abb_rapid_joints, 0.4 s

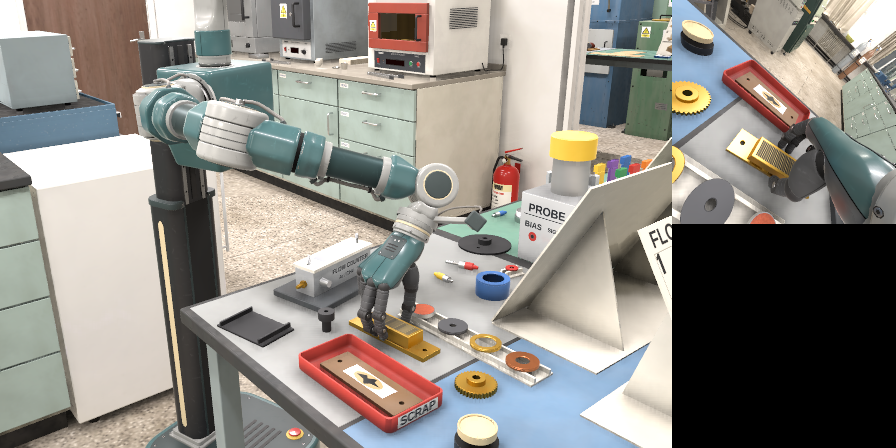R joints 94 26 -112 64 -102 102 -40, 628 -240 27, 0 0 -100, -23 -97 0, 42, tips 15 18 124, 24 75 125, 6 75 125, -11 40 66, -21 39 60. Torso joints 657. Base. Camera 1084 -1032 524, -54 77 -34, 82 57 -2
MoveAbsJ [93.8,26.1,-111.6,64.4,-101.6,102.1,-39.8], vmax, fine, tool0;
g_MoveTo 42.0;
Set_thumb [15.0,17.8,124.4];
Set_index [23.6,75.1,125.4];
Set_middle [6.3,74.5,125.3];
Set_ring [-10.5,40.1,66.3];
Set_little [-21.4,39.1,60.0];
Set_torso [657.5];
Set_base [0.0,0.0,0.0];

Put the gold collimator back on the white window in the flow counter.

g_MoveTo 27.1;
Set_thumb [15.1,25.1,124.3];
Set_index [23.6,66.3,125.4];
Set_middle [6.2,65.9,125.3];
Set_ring [-9.5,40.1,66.3];
Set_little [-21.0,39.1,60.4];
